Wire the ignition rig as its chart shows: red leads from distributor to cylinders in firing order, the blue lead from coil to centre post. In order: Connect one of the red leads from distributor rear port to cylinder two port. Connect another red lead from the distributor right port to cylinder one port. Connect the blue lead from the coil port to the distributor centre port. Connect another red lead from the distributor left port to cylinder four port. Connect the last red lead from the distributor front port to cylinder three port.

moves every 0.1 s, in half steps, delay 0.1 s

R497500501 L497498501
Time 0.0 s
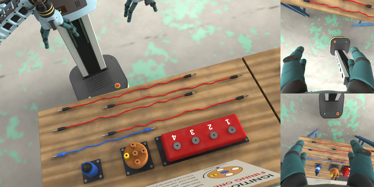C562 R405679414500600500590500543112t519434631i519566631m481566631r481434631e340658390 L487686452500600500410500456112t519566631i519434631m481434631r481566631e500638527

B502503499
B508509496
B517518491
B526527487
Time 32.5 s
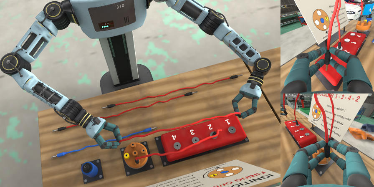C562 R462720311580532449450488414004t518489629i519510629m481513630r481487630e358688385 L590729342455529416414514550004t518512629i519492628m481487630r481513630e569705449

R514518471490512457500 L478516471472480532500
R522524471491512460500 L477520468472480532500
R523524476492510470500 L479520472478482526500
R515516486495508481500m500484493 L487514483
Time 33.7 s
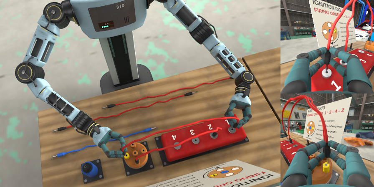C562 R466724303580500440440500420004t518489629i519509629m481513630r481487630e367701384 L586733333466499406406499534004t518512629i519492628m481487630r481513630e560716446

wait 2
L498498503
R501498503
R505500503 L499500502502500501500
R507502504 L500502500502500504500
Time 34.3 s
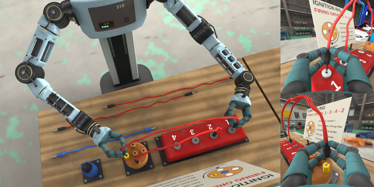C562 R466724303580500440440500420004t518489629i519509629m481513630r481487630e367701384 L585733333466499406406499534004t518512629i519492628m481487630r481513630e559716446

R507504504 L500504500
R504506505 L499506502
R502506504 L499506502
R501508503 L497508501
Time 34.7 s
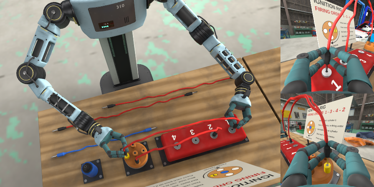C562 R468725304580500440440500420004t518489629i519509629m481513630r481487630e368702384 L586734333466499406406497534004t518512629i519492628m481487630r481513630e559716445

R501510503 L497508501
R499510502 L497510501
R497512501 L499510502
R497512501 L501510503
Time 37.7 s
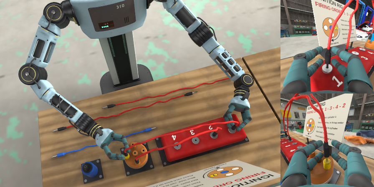C562 R468728303580500440440500420020t519482631i519518631m481519631r481481631e369703384 L586737333466500406406497534020t518518631i519482631m481482631r481519631e558715442

R502486501
hold
R499496502500500500500t500505500i500495500m500496500r500505500 L498496503t500495500i500505500m500504500r500494500
Rr500505500
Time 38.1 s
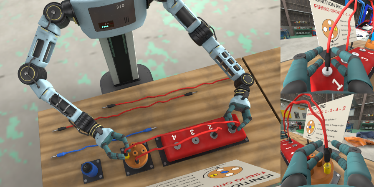C562 R469726303580500440440500420020t519482631i519518631m481518631r481482631e369702384 L586736332466500406406499534020t518518631i519482631m481482631r481518631e558715443

Rt500506500i500495500m500496500r500505500 Li500505500m500504500
Rt500506500i500495500m500496500r500501500 Lt500495500i500505500m500504500r500499500
Rt500506500i500495500m500496500 Lt500495500i500505500m500502500r500500499
Rt500506500i500495500m500501500r500499500 Lt500495500i500505500m500499500
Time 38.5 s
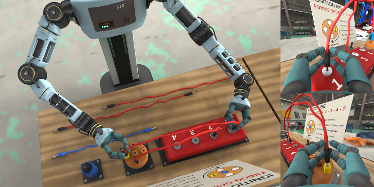C562 R469726303580500440440500420008t519488631i519513631m481515631r481485632e369702384 L586736332466500406406499534009t518513631i519487631m481485631r481515632e558716443

Rt500506500i500495500m500501500 Lt500495500i500505500m500499500
Rt500507499i500494500 Lt500494500i500506500
R498500503t500502499i500493499 L497498501t500493499i500507499
R499506502t500510495i500488494m500490496r500511496 L497504501t500492496i500511495m500509497r500492497
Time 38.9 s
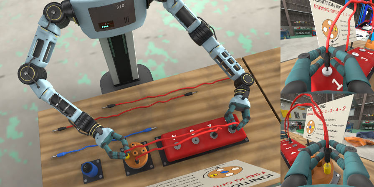C562 R469725303580500440440500420004t519491633i519511633m481516631r481484632e369702384 L586736333466500406406499534005t519510633i519489633m481484631r481516631e558716443

R499514502t500520489i500474485m500475488r500525488 L497512501t500482490i500527485m500524489r500476489
R499522502t500529483i500464474m500464478r500536478 L497522501t500473483i500538473m500536478r500465479
R497530501t500530482i500461472m500463476r500537476 L498530499t500471482i500540470m500537476r500463476
R500534500r500536476 L498536499
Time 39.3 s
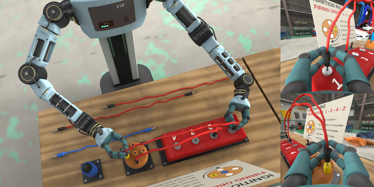C562 R468727303580500440440500420002t519491632i519510632m481513630r481488631e370703383 L586737333466499406406499534004t519510632i519490632m481487631r481513630e557714440

R500536500i500462472 L498536499
R501536498502500504500 L499538497
R501532498 L499532497503500499500
L499524497
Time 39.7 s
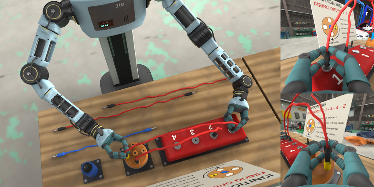C562 R468730303580499440440500420002t519491632i519510632m481513630r481488631e372704383 L586740333466498406406500534004t519510632i519490632m481488631r481513630e556712436

R500518500 L499516497
R500504500 L499504497
R498492499 L499492497
R498490499 L497492498
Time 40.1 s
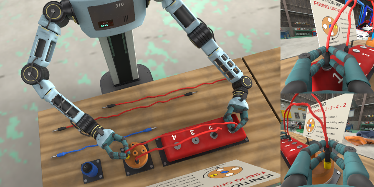C562 R468730303580500440440499420002t519491632i519510632m481513631r481488631e371704383 L586741333466499406406500534004t519510632i519490632m481488630r481513630e556713436

R498492499 L497492498
hold
hold
hold
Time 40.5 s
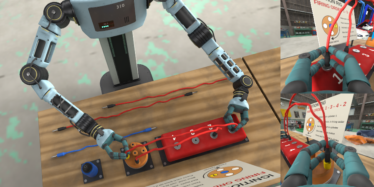C562 R469730303580501440440500420002t519491632i519510632m481513630r481488631e370704384 L586741333466500406406499534004t519510632i519490632m481488630r481513630e557715439

hold
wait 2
L496496502500500500500
hold
hold
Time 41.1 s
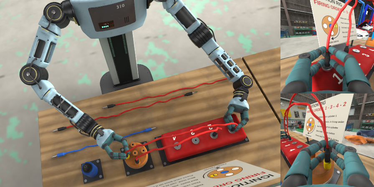C562 R469730303580501440440500420002t519491632i519510632m481513630r481488631e370703384 L586741333466500406406499534004t519510632i519490632m481488631r481513630e557715439

hold
L496496502
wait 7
Rt500529482
Rt500524485i500467478m500469481r500531481 Lt500475485i500534477m500531481r500469481
Rt500510494i500485491m500484493r500515493 Lt500490493i500516490m500515492r500484492
Rt500495498i500504498m500501499r500499499 Lt500504498i500497498m500499499r500501499
Rt500491499i500509499m500505500r500494500 Lt500508499i500491499m500494500r500505500
R499494502t500490500i500510500m500506501r500494500 Lt500509500i500490500m500494501r500505501
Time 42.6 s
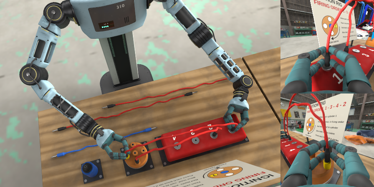C562 R468730303580501440440500420004t519490631i519510631m481513630r481486631e370703384 L586741333466500406406499534005t519511631i519490631m481487630r481514630e557715440

Ri500508501m500505501 Lt500506501m500494501r500505501
Rt500498501i500503501m500502501 Lt500502501i500497501m500498501r500502501
Rt500501500r500500501 L498498503t500499500
R486496513501498505500r500501500 L501494514502502497500t500499500i500501500r500499500
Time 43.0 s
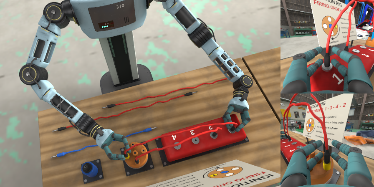C562 R468729303580501440440500420022t519481631i519519631m481519631r481481631e370703384 L586740333466500406406499534022t519519631i519481631m481481631r481519631e557715440

R468488527503494515500i500499500 L504486533504504493500
R453484537502492524500 L499480550510508487500
R447480539502490532500 L490478564515512486500
R447484536499492537500 L473478565522518483500
